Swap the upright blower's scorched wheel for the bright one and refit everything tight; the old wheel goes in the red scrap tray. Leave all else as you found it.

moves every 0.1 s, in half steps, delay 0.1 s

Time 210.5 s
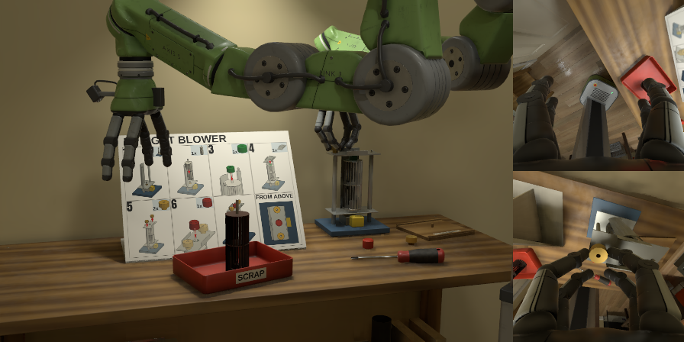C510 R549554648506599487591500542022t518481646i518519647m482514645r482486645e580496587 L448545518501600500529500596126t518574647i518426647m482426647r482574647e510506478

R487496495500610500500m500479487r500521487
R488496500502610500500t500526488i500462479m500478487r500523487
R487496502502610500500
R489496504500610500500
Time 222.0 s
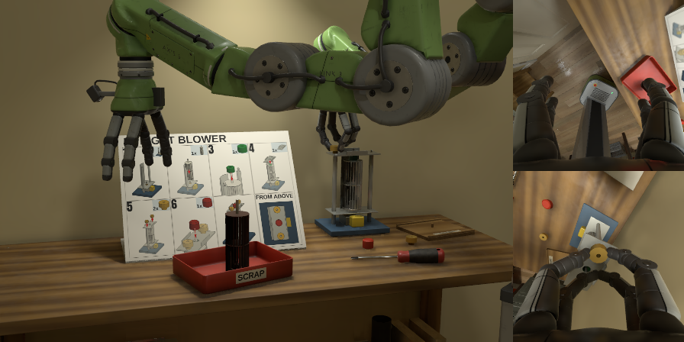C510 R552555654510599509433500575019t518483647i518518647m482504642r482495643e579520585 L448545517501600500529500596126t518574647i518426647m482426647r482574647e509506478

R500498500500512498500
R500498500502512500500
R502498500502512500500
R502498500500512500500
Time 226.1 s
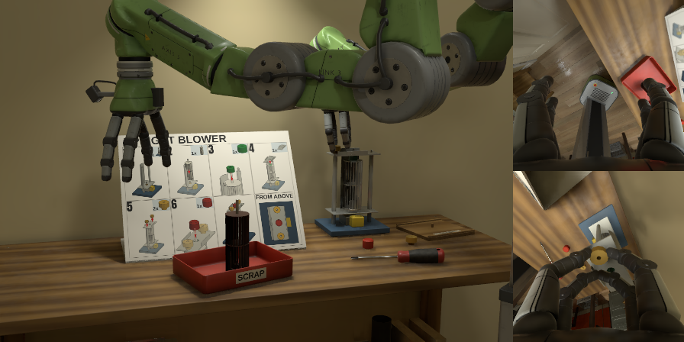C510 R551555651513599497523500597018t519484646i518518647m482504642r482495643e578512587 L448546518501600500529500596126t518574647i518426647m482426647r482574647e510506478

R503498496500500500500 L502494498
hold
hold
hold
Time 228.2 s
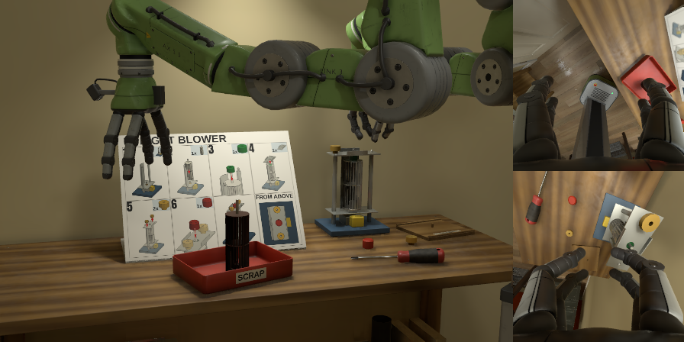C510 R573548640510599510429499571036t519474647i518526647m482525646r482475646e596508563 L448545517501600500529500596126t518574647i518426647m482426647r482574647e510505478

R543538469498396498500
R539544469498396498500
R535548468500396500500
R528556469500396500500
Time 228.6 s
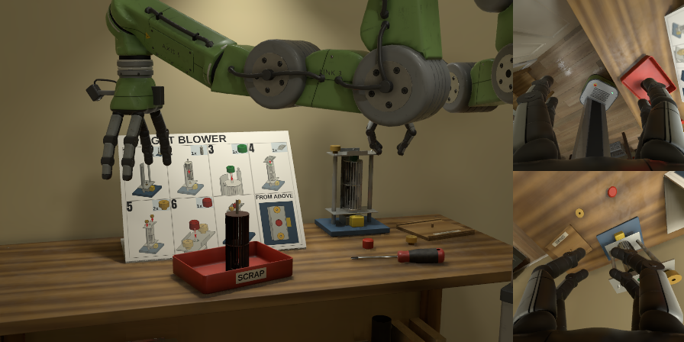C510 R582557634500599514400500498036t519474647i518526647m482525646r482475646e603515551 L448545518501600500529500596126t518574647i518426647m482426647r482574647e510505478

R524562470500394498500
R520570469500394498500
R516576470500394500500
R513584474500396500500
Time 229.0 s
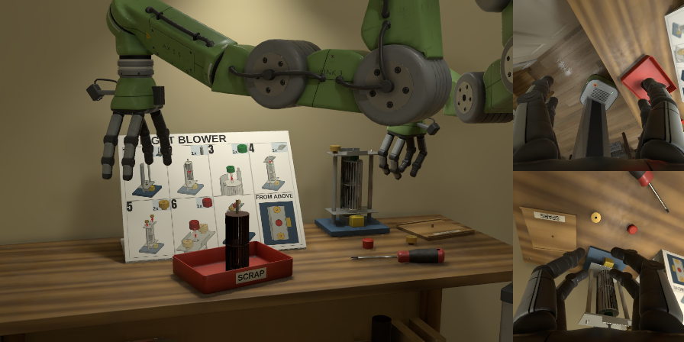C510 R586569628491599511425501434036t519474647i518526647m482525646r482475646e606518546 L448545517501600500529500596126t518574647i518426647m482426647r482574647e510505478

R513588476500400500500
R510582481500416500500
R507572487500434500500 L502498498
R506554491502456500500
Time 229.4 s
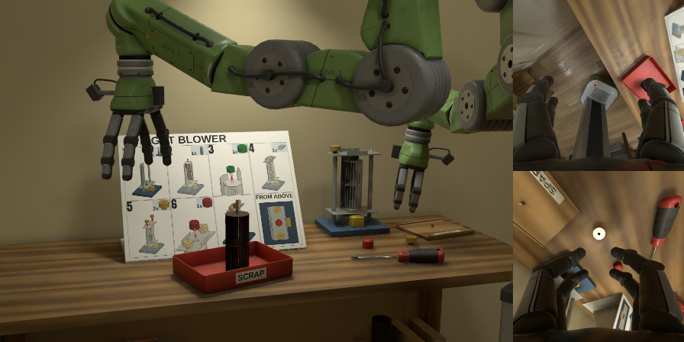C510 R587588623486599502488500401036t519474647i518526647m482525646r482475646e607522545 L448545517501600500529500596126t518574647i518426647m482426647r482574647e510505478

R503532494502476500500
R501512496
R501502496
hold
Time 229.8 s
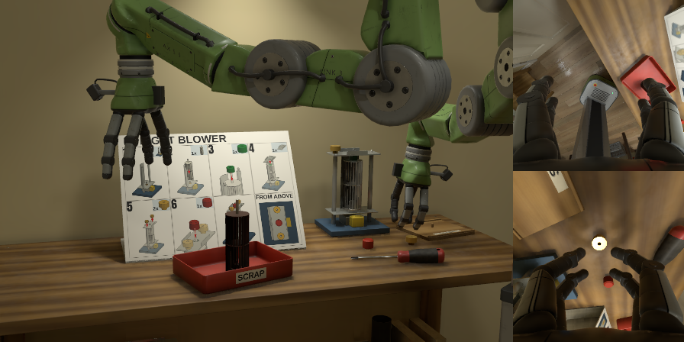C510 R588597622486599499511500401036t519474647i518526647m482525646r482475646e607524547 L448545518501600500529500596126t518574647i518426647m482426647r482574647e510505478

R502498498500500500500
hold
hold
hold
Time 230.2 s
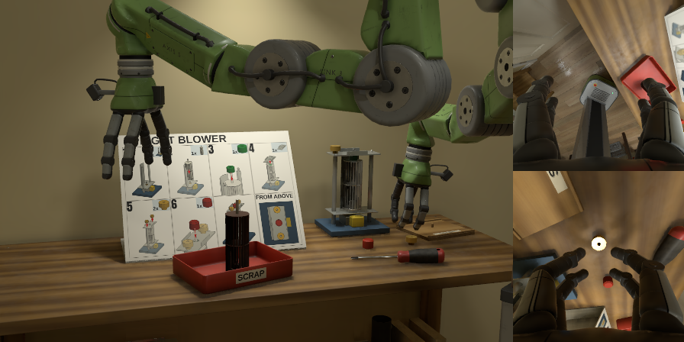C510 R588597622486599499510500401036t519474647i518526647m482525646r482475646e607524547 L448545517501600500529500596126t518574647i518426647m482426647r482574647e510505478

hold
R500500498
R500504500
hold
hold
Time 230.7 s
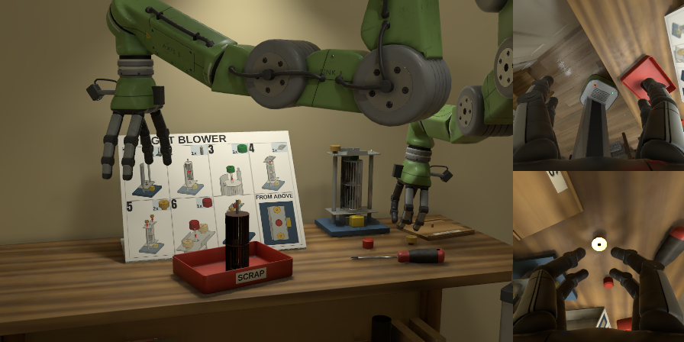C510 R588597622486599499510500401036t519474647i518526647m482525646r482475646e607524547 L448545518501600500529500596126t518574647i518426647m482426647r482574647e510505478

R500500498
R501510496
R503520496
R503526496
R502526498
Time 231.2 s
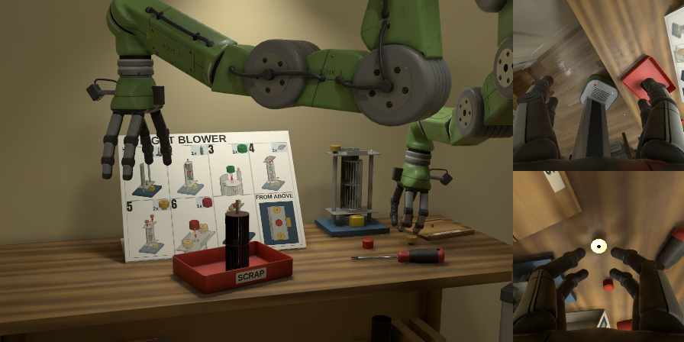C510 R588600622486599498510500401036t519474647i518526647m482525646r482475646e607525547 L448545517501600500529500596126t518574647i518426647m482426647r482574647e510505478

R502524498
R502518498
R500510498
hold
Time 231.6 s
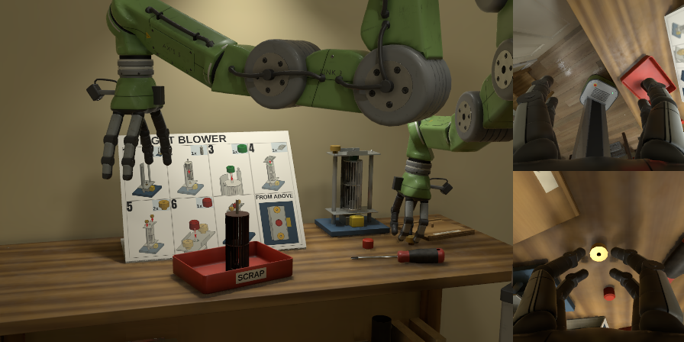C510 R588605622486599498510500401036t519474647i518526647m482525646r482475646e607527548 L448545518501600500529500596126t518574647i518426647m482426647r482574647e510505478

hold
hold
Rt500507500i500494500m500495500r500504501
R499500496t500512500i500488500m500489500r500510501
Rt500512500i500487500m500488500r500512500
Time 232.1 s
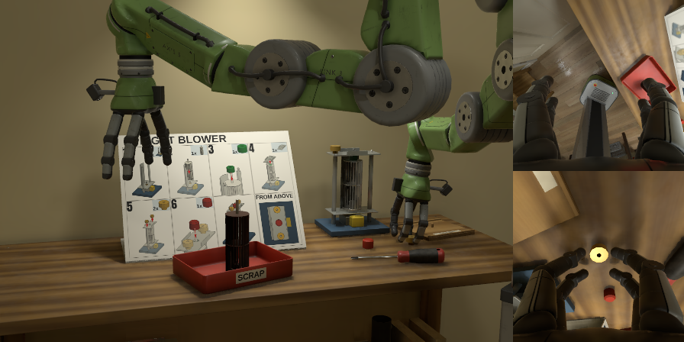C510 R588605622486599499510500401033t519476647i518525647m482524646r482476646e607527548 L448545517501600500529500596126t518574647i518426647m482426647r482574647e510505478

R498498498t500504498i500495498m500495498r500505498
Rt500512493i500481491m500485493r500515492
R500498498t499522488i500468482m500475485r500526485
R502482498500498500500t499526486i500463479m500472483r500528483
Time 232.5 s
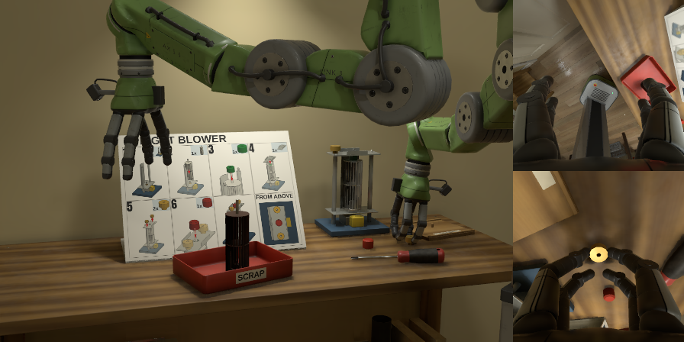C510 R588606622486599499510500401021t519482647i518519647m482512644r482488644e607527547 L448545517501600500529500596126t518574647i518426647m482426647r482574647e510505478

R502460498500492500500t500526487i500464480m500480488r500520488
R500430498502476500500t500527487i500463480m500478488r500521488e500488498 Le498498502
R499406496500456500500
R498388498498438500500t500527487
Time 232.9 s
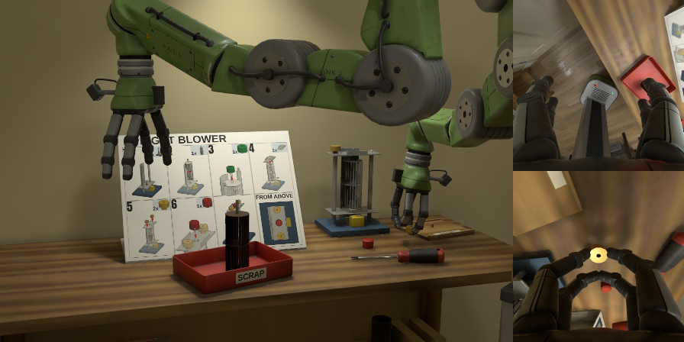C510 R587594621486599498523501403019t518483646i518518646m482505641r482495641e607523547 L448545518501600500529500596126t518574647i518426647m482426647r482574647e510505478

R498382502498426500500
R497388507498422500500
R495396513498422500500
R492406521498424500500
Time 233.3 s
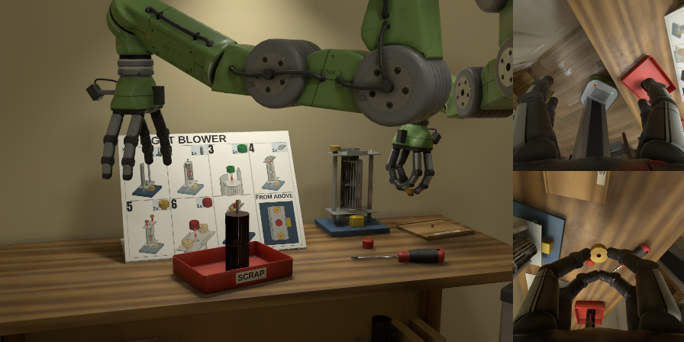C510 R587573622489599492565501424019t518483646i518519646m482505641r482495641e606514551 L448545517501600500529500596126t518574647i518426647m482426647r482574647e510505478

R488416528498428500500
R485428536498434500500
R482440541500440500500
R479452547500444500500
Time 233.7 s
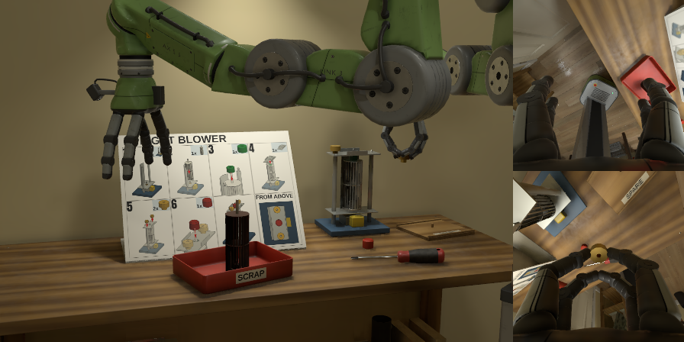C510 R584553629496599486596500473019t518483646i518519646m482505641r482495641e602501564 L448545518501600500529500596126t518574647i518426647m482426647r482574647e510505478

R476462552500446500500
R472474560500448500500
R469482567502450500500
R469490567502456502500
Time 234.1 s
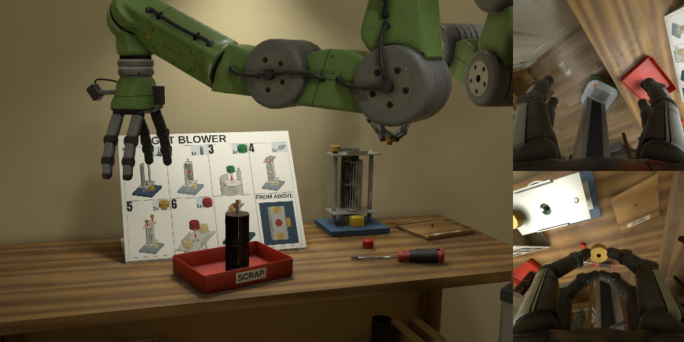C510 R579547640502599485600500509019t518483646i518519646m482505641r482495641e597493575 L448545518501600500529500596126t518574647i518426647m482426647r482574647e510505478

R472498562504466503500
R480510541504478501500
R491520517504488501500i499462479r500522487
R498524502
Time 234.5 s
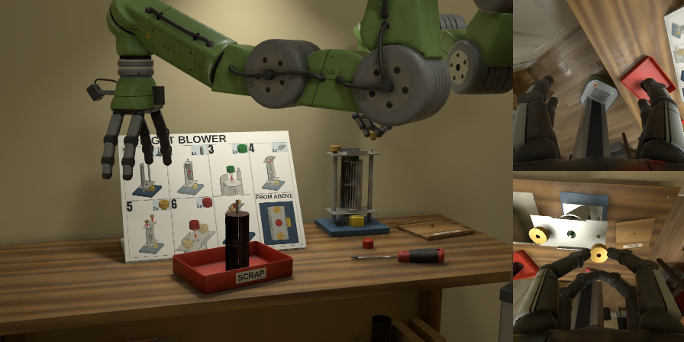C510 R573547653505599485594500535019t518483646i518519646m482505641r482495641e592488588 L448545518501600500529500596126t518574647i518426647m482426647r482574647e510505478

R501522496
R501512496502500500500
R502504498
Ri499462479
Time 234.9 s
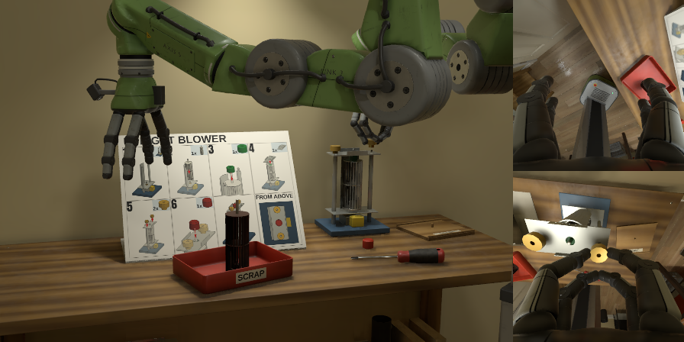C510 R573551653505599486593500537019t518483646i518519646m482505641r482495641e592492588 L448545517501600500529500596126t518574647i518426647m482426647r482574647e510505478

Ri499462479
Ri499462479
Ri499462479
Ri499462479
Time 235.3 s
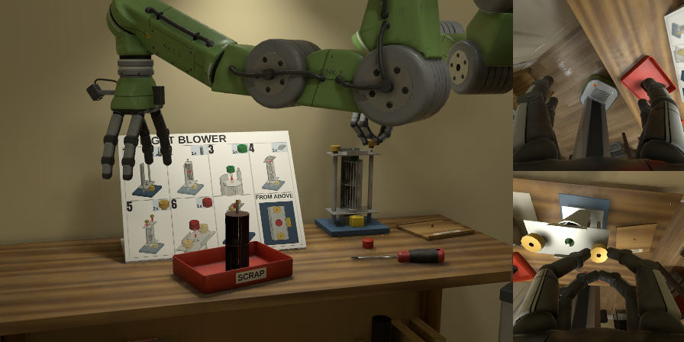C510 R573552654505599487593500537019t518483646i518519646m482505641r482495641e592492588 L448545518501600500529500596126t518574647i518426647m482426647r482574647e510505478

Ri498462479
R501498496i498462479
R499498496i498462479
Ri498462479
R501496496i498462479
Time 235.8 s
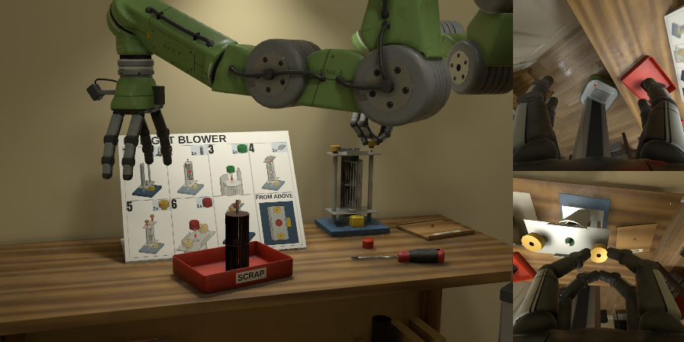C510 R573552653505599487593500537019t518483646i518518646m482505641r482495641e592492588 L448545518501600500529500596126t518574647i518426647m482426647r482574647e510505478

Ri498462479
Ri498462479
R503504496i498462479
R502506498i498462479
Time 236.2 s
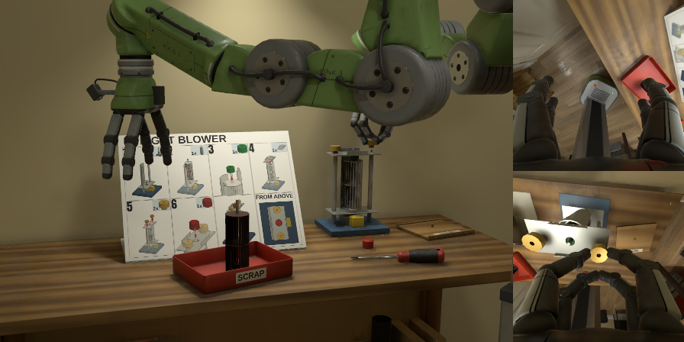C510 R573552653505599487593500537019t518483646i518518646m482505641r482495641e592492588 L448545518501600500529500596126t518574647i518426647m482426647r482574647e510505478

Ri498462479e499510504
Ri498462479
Ri498462479
Ri498462479
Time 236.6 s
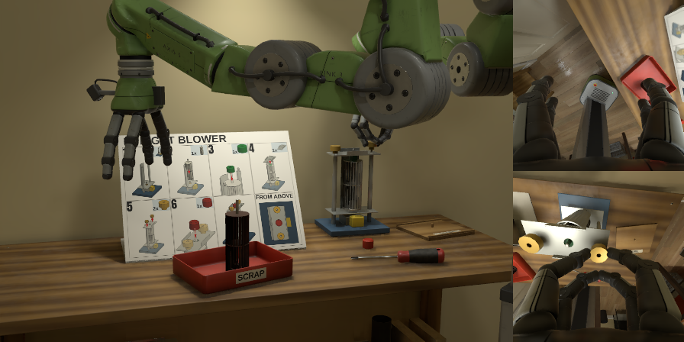C510 R573553653505599487593500537019t518483646i518518646m482505641r482495641e592493588 L448545518501600500529500596126t518574647i518426647m482426647r482574647e510505478

R503498496i498462479
Ri498462479
Ri498462479
Ri498462479
Ri498462479
Ri498462479
Ri497462479
R500494498i497462479
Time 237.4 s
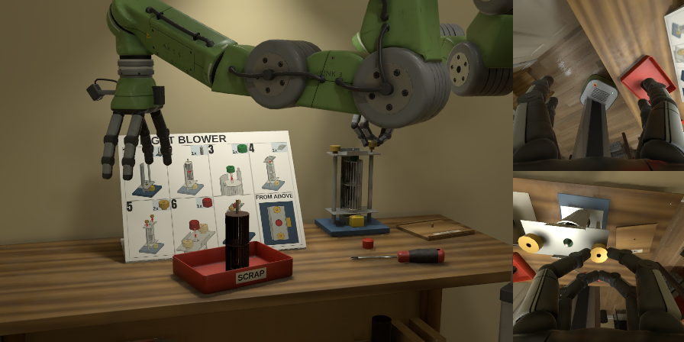C510 R573553653505599487593500537019t518483646i518518646m482505641r482495641e592493588 L448545518501600500529500596126t518574647i518426647m482426647r482574647e510505478

Rt501526487i497462479
Ri497462479
Ri497462479
Ri497462479
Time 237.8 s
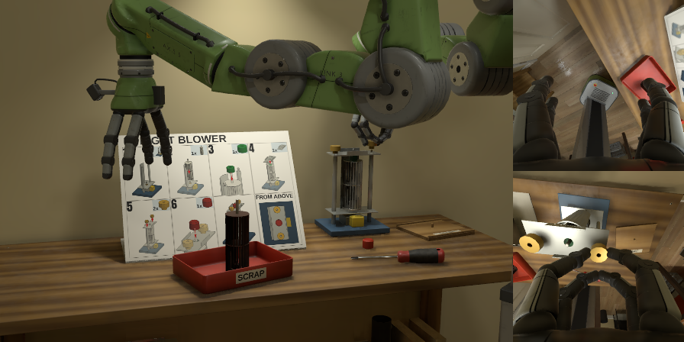C510 R573552654505599487593500537019t519483646i518518646m482505641r482495641e592493588 L448545518501600500529500596126t518574647i518426647m482426647r482574647e510505478

Ri497462479
R501496496i497462479
Ri497462479
R501500496i497462479
R500504498i498462479
